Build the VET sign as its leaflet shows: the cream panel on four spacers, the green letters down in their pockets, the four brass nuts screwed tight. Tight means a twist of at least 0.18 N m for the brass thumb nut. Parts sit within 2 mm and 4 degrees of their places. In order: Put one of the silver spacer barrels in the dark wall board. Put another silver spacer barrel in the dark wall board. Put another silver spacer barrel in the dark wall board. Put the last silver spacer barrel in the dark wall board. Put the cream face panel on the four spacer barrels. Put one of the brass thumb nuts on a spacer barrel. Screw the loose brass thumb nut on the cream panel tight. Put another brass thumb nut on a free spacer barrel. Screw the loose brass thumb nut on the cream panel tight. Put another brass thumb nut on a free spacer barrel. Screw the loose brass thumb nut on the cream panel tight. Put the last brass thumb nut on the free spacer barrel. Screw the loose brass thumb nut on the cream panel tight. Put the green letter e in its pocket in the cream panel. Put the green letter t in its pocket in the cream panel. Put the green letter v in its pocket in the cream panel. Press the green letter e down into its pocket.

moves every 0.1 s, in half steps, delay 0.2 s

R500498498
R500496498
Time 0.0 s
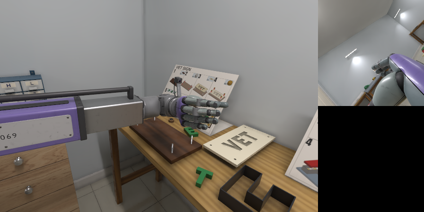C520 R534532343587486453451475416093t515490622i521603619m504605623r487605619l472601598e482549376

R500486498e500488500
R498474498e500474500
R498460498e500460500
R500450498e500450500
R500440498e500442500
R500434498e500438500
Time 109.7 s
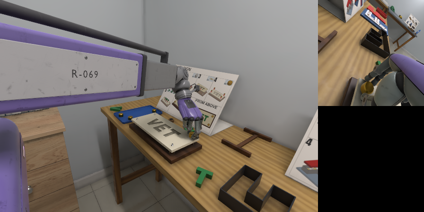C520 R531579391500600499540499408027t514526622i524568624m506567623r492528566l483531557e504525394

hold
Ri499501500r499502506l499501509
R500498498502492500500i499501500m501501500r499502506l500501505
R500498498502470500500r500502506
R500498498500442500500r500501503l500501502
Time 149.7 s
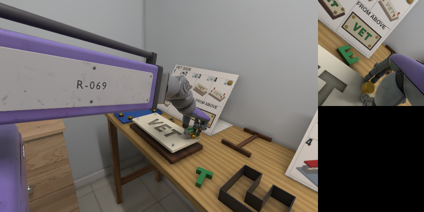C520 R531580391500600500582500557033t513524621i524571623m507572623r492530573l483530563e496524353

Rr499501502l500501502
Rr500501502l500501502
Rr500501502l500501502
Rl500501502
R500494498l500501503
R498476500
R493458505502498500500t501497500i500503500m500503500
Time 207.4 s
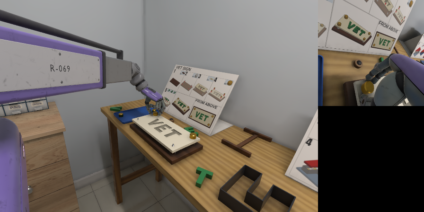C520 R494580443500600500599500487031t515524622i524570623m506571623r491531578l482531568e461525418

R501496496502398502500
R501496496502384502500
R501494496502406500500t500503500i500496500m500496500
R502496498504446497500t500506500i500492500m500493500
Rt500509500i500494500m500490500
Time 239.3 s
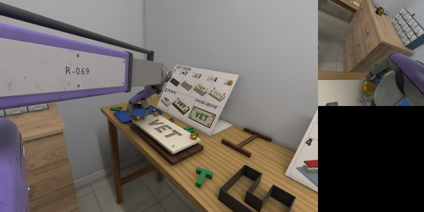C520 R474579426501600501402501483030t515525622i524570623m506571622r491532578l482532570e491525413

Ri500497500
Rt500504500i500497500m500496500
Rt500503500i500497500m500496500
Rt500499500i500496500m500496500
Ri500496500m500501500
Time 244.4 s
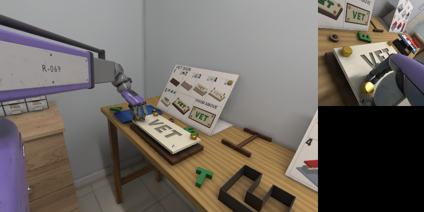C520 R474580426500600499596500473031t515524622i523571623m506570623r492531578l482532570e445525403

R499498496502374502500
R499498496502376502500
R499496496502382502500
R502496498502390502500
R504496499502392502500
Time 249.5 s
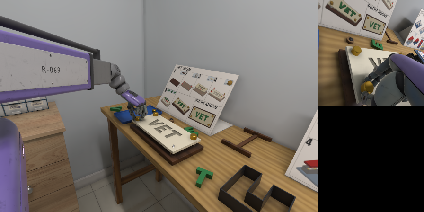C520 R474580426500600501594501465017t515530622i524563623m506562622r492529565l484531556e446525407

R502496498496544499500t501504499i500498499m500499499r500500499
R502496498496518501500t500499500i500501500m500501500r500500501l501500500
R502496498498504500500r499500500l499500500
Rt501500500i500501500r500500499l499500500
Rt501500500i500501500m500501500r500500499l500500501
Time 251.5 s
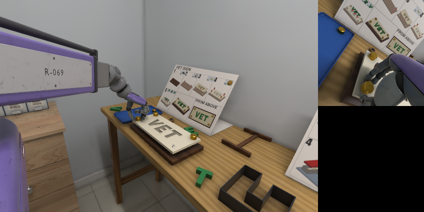C520 R474580426500600498575501566031t515524622i524571623m506570623r492531579l482533570e451524383

R502496498502392502500
R504496497504396501500
R504498497502394502500
R502498500502390502500
R502496500501386504500
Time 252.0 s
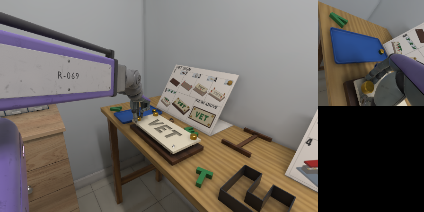C520 R474580426501600499504501600031t515524622i524571623m506570623r492531579l482532570e469524375

R502496500501382504500
R502496500501378504500
R500498500499376504500
R502498500498376502500
R502496500498376502500
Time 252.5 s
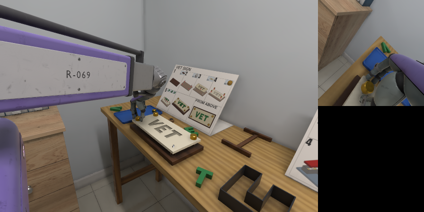C520 R474580426502600500413501549031t515524622i524571623m506570623r492531579l482532570e488524390

R500496500496378503500
R500496500496380503500
R500498498496386501500
R500498498496404501500
R500496498496434501500t500503500i500496500m501498500
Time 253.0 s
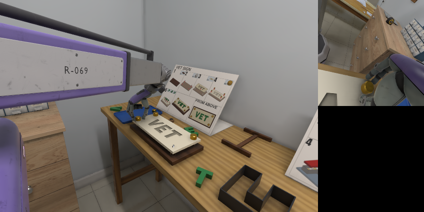C520 R474580426501600501408501462031t515524622i524571623m506570623r492531579l482532570e490525416

R500496498498468500500t500505500i500494500m501496500
Rt500505500i500494500m500496500
R500498498t500505500i500494499m500496500
Rt500502500i500494499m500496500
Rt500499500i500499500m500496500
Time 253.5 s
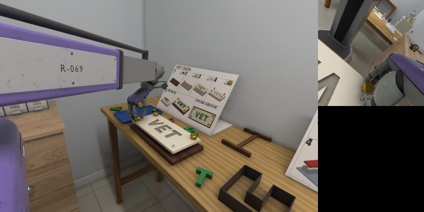C520 R474579426500600500422500437021t515529622i524564623m506566623r492531579l482532570e486525423

Rt500504499i499499500m500499500r500500499
Rt501511496i499496499m500497498r500499497l501500498
Rt501515495i499493498m500495497r500499496l501499496
Rr500499496l502499496
Rm499494498r500499496l501499496
R500496498500502500500i499493499r500499496l501499496
R500496498500522500500r500499496l501499496
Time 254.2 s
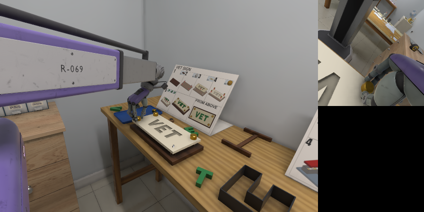C520 R474580426500600500422500437018t516530622i524563623m507564622r492530575l483531566e486525423

R500496498500550500500t501514496m500494498r500499496l501500496
R500496498502582500500i498492498r500499496l501500496
R500498498502608500500r500499496
R500498498502622500500t501515495m500492497r500499496l500500497
R502498498502626500500t501517494i498491498r500499496
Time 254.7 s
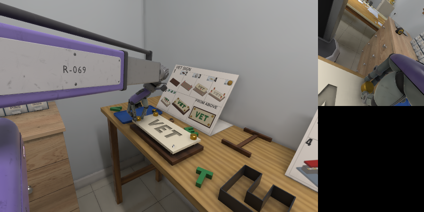C520 R474580426501600499402501481018t515530622i524563623m506564622r492529569l484531559e491525412

R502496498502624500500t501518494r500500496
R500496498502624500500m499492497
R500498498504624499500
R502498498504624497500
R502498498504620497500
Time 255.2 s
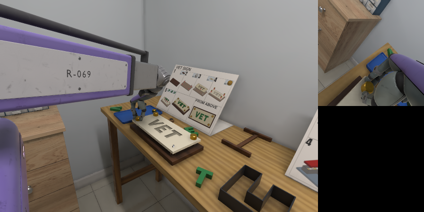C520 R474580426500600498436501577018t515530622i524563623m506564622r492528566l483531557e485524385

R502498498502616498500
R502496498502610498500r500501497
R502498498502606498500
R502498498501606496500
R502498498499608496500
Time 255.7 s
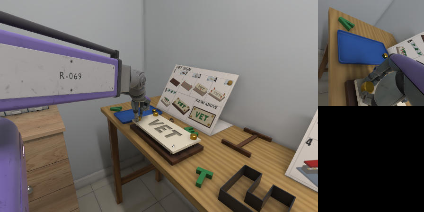C520 R474580426499600499527501596018t515531622i524563623m506564622r492529564l483531557e464524375

R502498498499614496500
R502498498499618496500
R502498498500624498500
R502498498500626498500
R502496498500620498500
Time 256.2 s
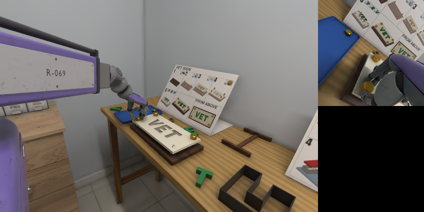C520 R474580426500600500595500533018t515531622i524563623m506564622r492529564l483531557e447524389

R502496498500600498500
R502496498498576500500t501513495i499494498m500495498r500500499
R502496498498544500500t501504499i500498500m500498500l500500501
R502498498498518500500t502500500i500501500m500501500r499500500l499500500
Rt503500500i500502500r499500500l501500500
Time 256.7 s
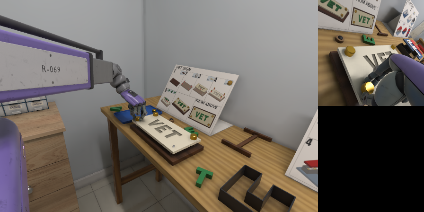C520 R474580426501600500591499458019t513529622i524562623m506565623r493529564l483531557e446525409

R500498498t503500500r500500499l501500500
Rt502500500i500501500m500501500r501500500l501500500
Rt501497500i500504500m500503500
Rt501495499i499508499m500506500r500500503l500501504
Rt500496499r499501507l500500505
Rt500498500i500503500r499501505l499501510
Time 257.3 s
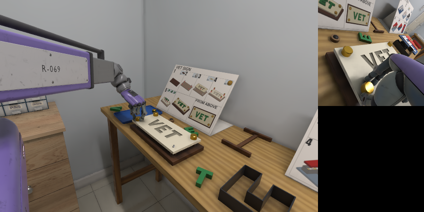C520 R474580426501600500590499457029t515525622i524569623m506569623r493529566l483531558e446525410

Rm501500500r499500503l500500505
Rt500501500m500499500r499501507l500500506
Rr499501507l500500505
hold
Rr500501502
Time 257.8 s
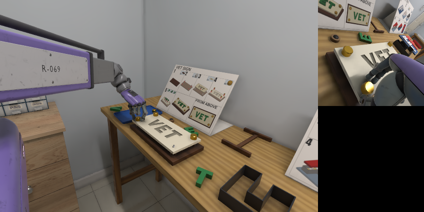C520 R474580426501600500590499457031t515524622i524571623m506570622r491530576l482531567e446525410

Rl500501502
R500498498500486502500
R500498498500466502500
R500498498502438502500l500501501
R502498498502414502500
R502498498502396500500
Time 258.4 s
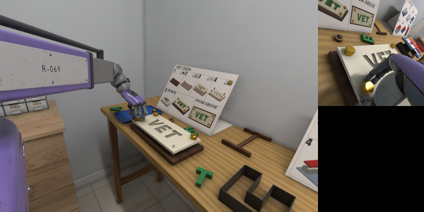C520 R474580426500600500596500471031t515525622i524571623m506570622r491531578l482532570e445525404

R502498498502392500500
R499498496502392500500
R499498496502392500500
R500496498502392500500
R502496498502396502500
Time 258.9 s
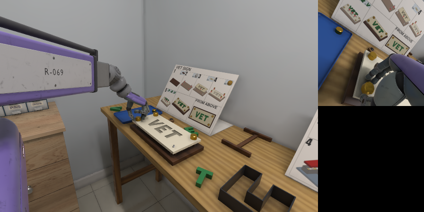C520 R474580426499600499584501554031t515525622i524571623m506570622r491531578l481532570e451524382

R504496497504406501500
R504496499504422501500
R502498500504446501500t500503500i500495500m500497500
R502498500502472502500t500506500i500494500m500494500
Rt500510500i500493500m500491500
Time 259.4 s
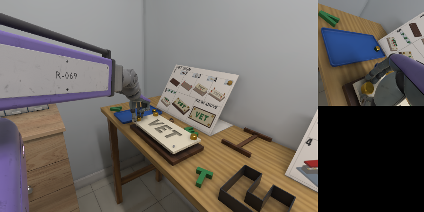C520 R474579426500600500523500597031t515525622i524570623m506570622r491531578l481532570e465524375

Rt499499500i500494499m500496500
Rm500496500
Rt501517494i498492498m500493497r500500498l501500499
Rt504535485i497485496m500486493r500499496l502499496
Rt506545474i496477491m499479488
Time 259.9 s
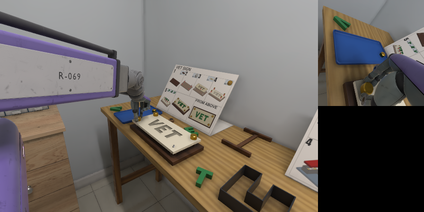C520 R474579426500600500516500599022t515526622i524562623m506563623r491531578l481532570e467524374

Rt506543475r500499496l502499496
Rt505541476r500499496l502499496
Rt504539479i497479493m499480490r500499496
Rt503533484i498483495m499485493r500499496l501499496
R501496496500520500500t502525490i498488497m500489496r500499496l501499496
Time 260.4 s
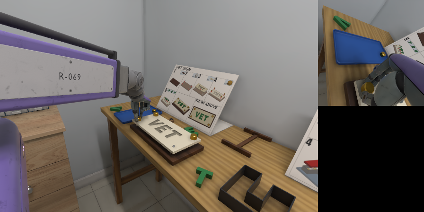C520 R474580426500600501516500599016t516530622i524561622m505562622r492530573l484530563e467524374

R501496496498558500500t501519493i498492498m502493497r500499496
R499496496498590500500t501516495i498494499m501494498r500499496l500500498
R501498496498610500500t502514496i498495499m501494498r500499496
R502498498500604498500t503509497i499496499m500495498r500500498
R502496498502568498500t502502500i500499500m500497500r500500501
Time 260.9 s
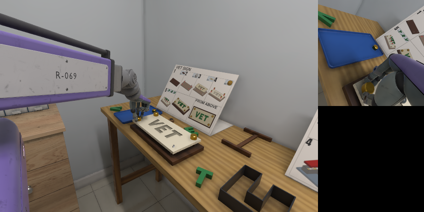C520 R474580426499600500554501584017t512530622i524561623m506565623r492528568l484530559e456524378

Rt503499500i500499500m499499499l501500501
Rt503499500i500501500
R501498496498500498500t502499500m499500499
Ri499501500m500501500
Rt501497499i499503500m500504500
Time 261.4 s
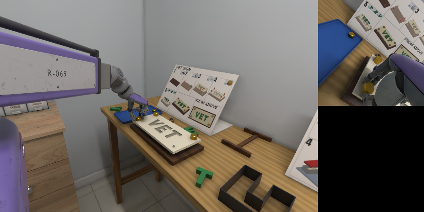C520 R474580426500600501582500557021t513528622i525562623m506566623r492528569l484530559e451524382

Rt501495500i499509500m500507500r500501503l499501504
Ri499510499m501506500l499500505
Rt501498500i499507499m501503500r500501503l499502508
Rt501500500i499501500m501499500r499501503
Rm500498500r499501503l500501504
